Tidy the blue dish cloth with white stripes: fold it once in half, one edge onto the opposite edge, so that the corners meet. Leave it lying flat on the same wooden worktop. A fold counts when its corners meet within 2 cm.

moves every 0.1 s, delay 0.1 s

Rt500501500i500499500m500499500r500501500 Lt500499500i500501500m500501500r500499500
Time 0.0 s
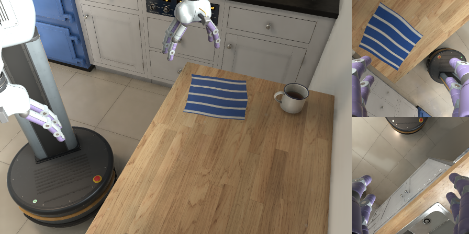C546 R406653374500600500591500541151t522413676i522587676m478587676r478413676e306629387 L514655479500600500409500459151t522588676i522412676m478412676r478588676e468631565

R504500504500505499500t500509500i500491500m500491500r500509500e499495499 L502509504500495500500t500491500i500509500m500509500r500491500e497500505
R510500511499512498500t500512500i500488500m500488500r500512500e498486497 L507523509500488500500t500488500i500512500m500512500r500488500e492502512
R515500516499516497500t500511500i500489500m500489500r500511500e497480495 L511534513500483500500t500492500i500505500m500505500r500495500e489507512
R516500518499518496500t500508499i500490499m500490499r500510499e499479496 L513537514500482500500t500494502i500510503m500510503r500490503
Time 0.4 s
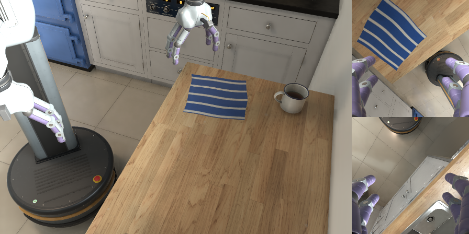C546 R409654377502600499595498530135t522423676i522577676m478577676r478423676e306626386 L516661481500600500414500448136t522578676i522422676m478422676r478578676e467632567

R516500517500518495500t500505500i500489500m500489500r500511500e497477496 L514538512500482500500t500502500i500503500m500503500r500497500
R515501516500518495500t500505500i500489500m500489500r500511500e499479497 L515539509500482500500t500501499
R515502516500518496500t500506500i500488500m500488500r500512500e504491500 L516538506500482499500t500500498
R516502517501518495500t500508500i500489500m500489500r500511500 L517537503500483499500t500493501i500507501m500507501r500493501
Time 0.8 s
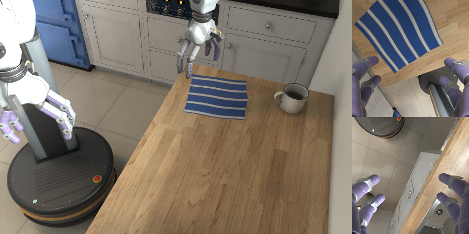C546 R416654384507600496600493502115t522430676i522565676m478565676r478435676e306616385 L522679486499600501432500426131t522577676i522427677m478427677r478573677e463636570

R516503517501517495500t500508500i500489500m500489500r500511500 L518535498499483499500t500483502i500523502m500523502r500477502
R516503517501517495500t500508500i500488500m500488500r500512500 L519531492499482499500t500499500i500498499m500498499r500502499
R516503517501517495500t500509500i500488500m500488500r500512500 L518524487500482499500t500505499
R516504517501517495500t500509500i500488500m500488500r500512500 L517518483500483499500
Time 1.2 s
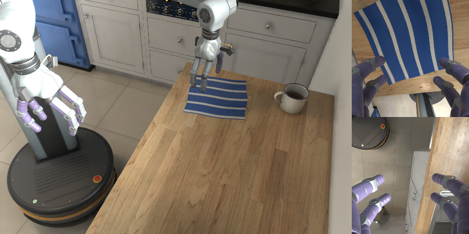C546 R423655392513599495596486475091t522440676i522551676m478551676r478449676e310618386 L531693485499600500455500411113t522568677i522436678m478436678r478564678e464636568

R515505517502518496500t500509500i500488500m500488500r500512500 L514512483499483499500i500494499m500494499r500506499
R515505516502518495500t500509500i500495500m500495500r500505500 L511507485499482499500
R511504513501512496500t500511500i500495500m500495500r500505500 L507503490499487499500
R505502506500505498500t500512500i500497500m500497500r500503500 L503500495499494499500
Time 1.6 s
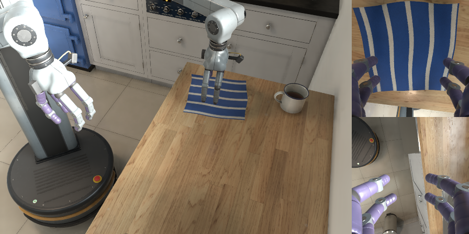C546 R431657399518598493585481451069t522452676i522540676m478540676r478460676e315621388 L536699478500600501480501402130t522575676i522425676m478425676r478575676e470632561

R500500501t500502500i500495499m500495499r500505499
Rt500509498i500482496m500482496r500518496
Rt500502500i500497500m500497500r500503500 L499499500500501500500
Rt500511498i500489498m500489498r500511498
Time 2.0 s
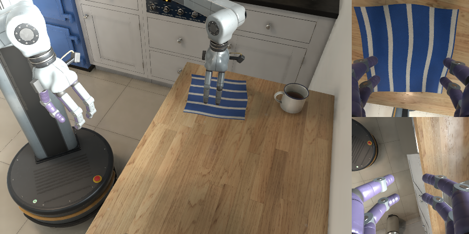C546 R431657400519598493584480449048t522462675i522529674m478529674r478471674e315621388 L537699477500600500482500402130t522575676i522425676m478425676r478575676e471631561

Rt500500501i500509502m500509502r500491502
Le498508499
Rt500497501 Le496515498
Le496517497
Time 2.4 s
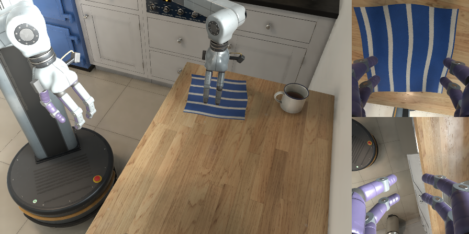C546 R431658400519598493584480449051t522464676i522534676m478534676r478466676e315622388 L537698477500600500482500402130t522575676i522425676m478425676r478575676e470632560

Re500497499 Le496517496
Le495518495
Le495518494
hold
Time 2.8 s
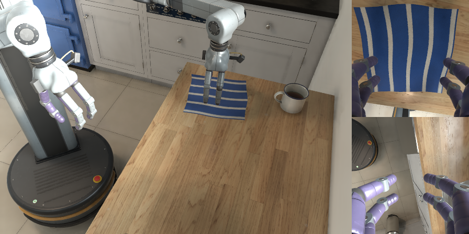C546 R431657400519598493584480449053t522464676i522536676m478536676r478464676e315621388 L537698477500600500482500402130t522575676i522425676m478425676r478575676e469640559

hold
hold
hold
L499510500
L499519499
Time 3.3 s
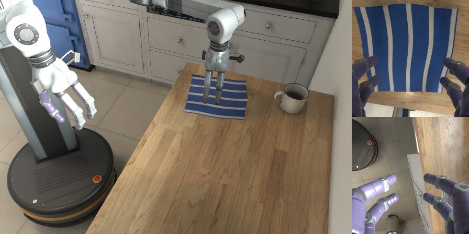C546 R431657400519598493584480449053t522464676i522536676m478536676r478464676e315621388 L537698477500600500482500402130t522575676i522425676m478425676r478575676e468643558

L499521500
L500516499
L499513500e497507499
L499509500
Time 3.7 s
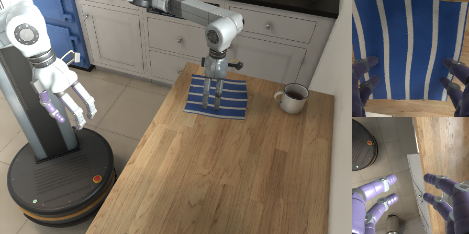C546 R431658400519598493584480449053t522464676i522536676m478536676r478464676e315621388 L536707477500600500482500402130t522575676i522425676m478425676r478575676e467644557

L499505500
hold
hold
R508501507501507498500 L494504491500501500500
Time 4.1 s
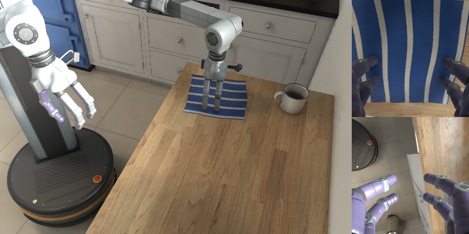C546 R431657400519598493584480449053t522464676i522536676m478536676r478464676e315621388 L536708477500600500482500402130t522575676i522425676m478425676r478575676e467646557

R514501514502515496500 L488503481
R517502516503518495500 L484503473500502500500i500501500
R517503516503518495500 L481503470m500502500
R516505516503517495500 L479503467500503500500i500502500e505503485
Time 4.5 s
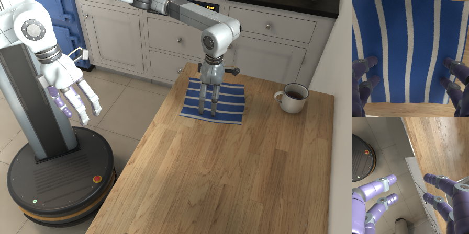C546 R436658405522597492572478434053t522464676i522536676m478536676r478464676e319623389 L532708470500600500480500402131t522575676i522425676m478424676r478574676e468645555

R515506516503517495500 L477503464500503500500e505506481
R515507516503517494500 L476503461500503500500m500502501e505507478
R516508516503517494500 L475503460500503500500e504509476
R515510515504517494500 L475503459500503500500i500501501e502511474
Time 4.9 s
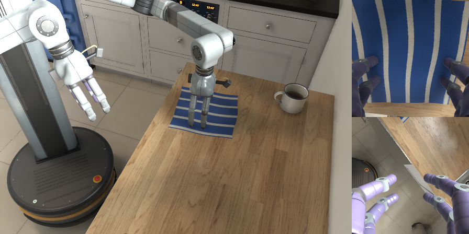C546 R443660412527596490550477417053t522464676i522536676m478536676r478464676e324626392 L523708455500600500476500403130t522575676i522426676m478425676r478575676e471647547

R515511515504517494500 L475503459500503500500e501513471
R514512514504516494500 L475503459500503500500e499514470
R513513513505516494500 L474503460500503500500t500499499e498514469
R512515512505517494500 L475503461500504500500e497513469
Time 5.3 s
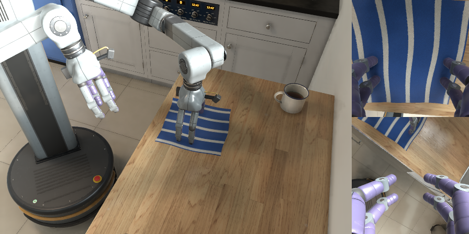C546 R450665419532594488525479405053t522464676i522536676m478536676r478464676e328631395 L512708437500600500472500404130t522575676i522425676m478425676r478575676e471652534

R511516512505517494500 L477503462500503500500
R510516511505516494500 L478503465500503500500t500501500
R510516510505516494500 L480503468
R509517509505516493500 L482503472499502500500
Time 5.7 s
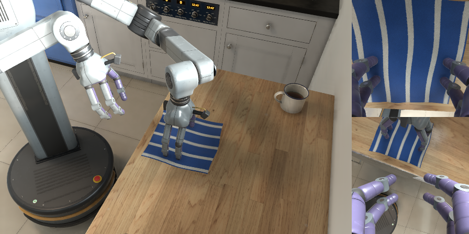C546 R455671424537592486498486401053t522464676i522536676m478536676r478464676e331637399 L503708421500600501467500405129t522574675i522425676m478426676r478575676e470656520

R507516508505515493500e499514506 L485503477499502500500t500500501
R504510505503509496500 L491503486i500502500
hold
Li500502500
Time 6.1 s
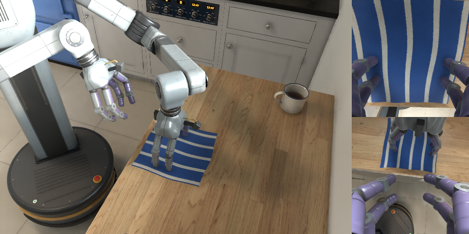C546 R458677427541590484477494403053t522464676i522536676m478536676r478464676e332643402 L497708411500600500465500406131t522575676i522425676m478425676r478575676e469658512

hold
R502501498 L500501500
R513509495501501499500 L500492500
R524516492502503499500 L503482500499500499500t500496500i500505500m500504500r500495500e502497498
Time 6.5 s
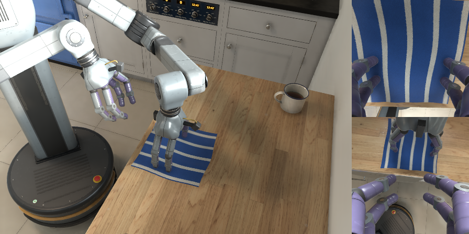C546 R458678427541590484477494403053t522464676i522536676m478536676r478464676e332643402 L497708411500600500465500406130t522575676i522426676m478426676r478575676e469658512

R529519491502504498500 L520474496498500496500t500488500i500512500m500511500r500488500
R529519492501504498500 L535474492498500493500i500512500r500488500
R524516494501503498500 L536482490498500493500t500491500i500512500m500511500r500488500
R518512495501502498500 L530493492498500494500t500495500i500512500m500511500r500488500
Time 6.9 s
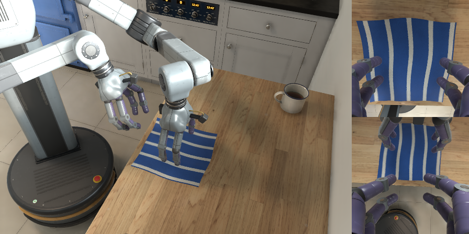C546 R470685423542589484471497404053t522464676i522536676m478536676r478464676e339644407 L505698409505600498465500406110t522565676i522436676m478435676r478565676e471654510

R514510495500502498500 L526497493498500495500t500496500i500512500m500511500r500488500
R515510495500502498500 L526496493497500495500t500495500i500512500m500511500r500488500
R521513494501503498500e514497511 L527498493497500493500t500493500i500512500m500511500r500488500
R524516492501503498500 L528500493497500491500t500491500i500512500m500512500r500488500
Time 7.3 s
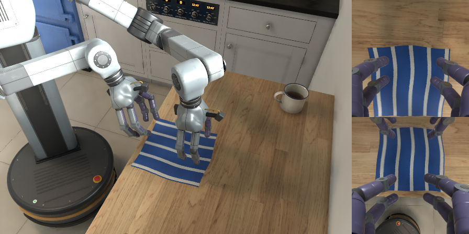C546 R478690421543589484468498405053t522464676i522536676m478536676r478464676e344645411 L518696405513599495465500406090t522559676i522449676m478447676r478552676e473651507

R517510495501502499500 L518501495498500494500t500491500i500511500m500512500r500488500
Lt500490500i500505500m500505500r500495500
R499499500 L499499500t500488500i500504500m500505500r500495500
Lt500488500m500504500r500498500
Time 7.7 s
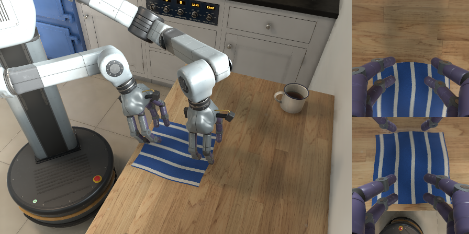C546 R485695419543589484465500406053t522464676i522536676m478536676r478464676e349643416 L527696403520598493465500406067t522548676i522462676m478460676r478539676e473649506

Lt500492498i500515497m500516497r500484497
Lt500497500i500501500m500502500r500499500
R501505500 L500505500t500499500m500499500e497505500
R500513500 L499513501
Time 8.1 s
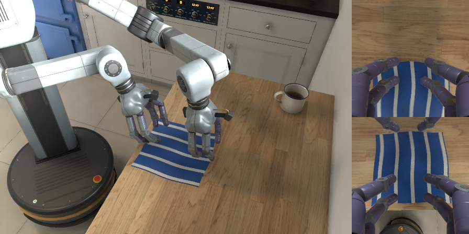C546 R484695419544588484465500406053t522464676i522536676m478536676r478464676e348644416 L526696404521597493465500406047t522537675i522470675m478469675r478530675e473649506

R499517500 L499518501
R499518500 L500519501
R500518501 L500517500
R500517500 L500516500
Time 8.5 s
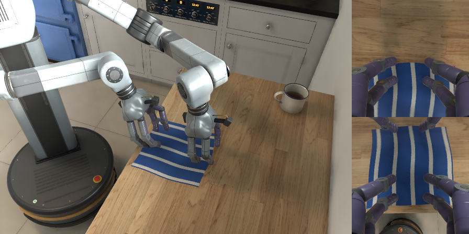C546 R484701419544589484465500406053t522464676i522536676m478536676r478464676e348646417 L526703404521598493465500406053t522537676i522464676m478464676r478536676e472652506

R500512500 L499512500
L499506500
R499506499500500500500
hold
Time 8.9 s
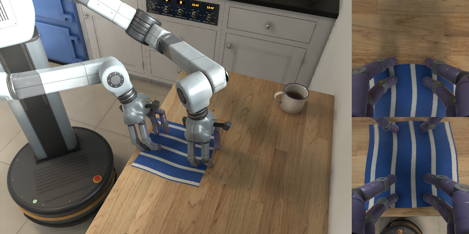C546 R485705419544588484465500406053t522464676i522536676m478536676r478464676e348648418 L526706404521597492465500406053t522537676i522464676m478464676r478536676e471653506

hold
Lr500501501
Rt500504500i500496500m500496500r500503500 Lt500496500i500504500m500503501r500497501
Rt500505500i500495500r500504500 Lt500495500i500505500m500504500r500496500
Rt500505500i500495500 Lt500495500i500505500r500495500
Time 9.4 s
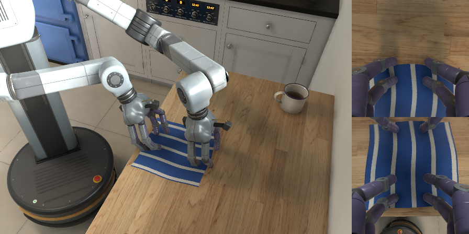C546 R485705419544588484466500406050t522466676i522535676m478536676r478464676e348648418 L526706404521597492465500406050t522535676i522466676m478464676r478536676e471653506

Rt500505500i500495500m500495500r500505500 Lt500495500i500505500m500505500r500495500
Rt500505500i500495500 Lt500495500i500505500r500495500
R500506499t500505500i500495500 Lt500495500i500505500m500504500r500495500
Rt500505500i500495500m500501500r500499500 Lt500495500i500505500m500505500r500495500
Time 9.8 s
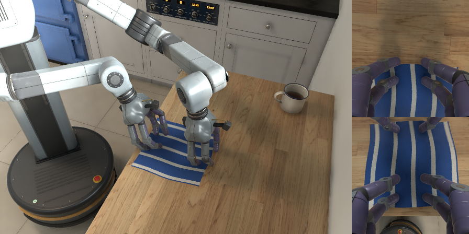C546 R485705419544588484466500406037t522472676i522529676m478535676r478466676e348648418 L526706404521598492465500406037t522528676i522472676m478466676r478533676e471653506

Rt500505500i500495500m500501500 Lt500495500i500505500r500495500
Rt500505500i500495500 Lt500495500i500505500r500495500
Rt500505500i500495500 Lt500495500i500505500m500505500r500495500
Rt500505500i500495500 Lt500495500i500505500r500495500
